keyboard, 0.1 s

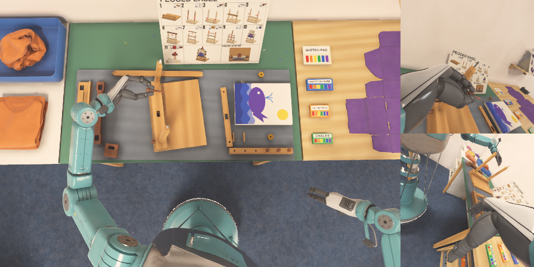R 456 1014 -69, 0 100 0, -86 0 51, 96, tips 15 -12 123, 21 106 124, 4 106 125. L -166 886 307, 93 37 -2, -2 -2 -100, 4, tips 16 -36 124, 24 -54 125, 6 -58 125. Base. Camera 1154, 0 98 18, 100 0 0

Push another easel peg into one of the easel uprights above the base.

L> a16 f16 w9 k4 q2 l2 x4
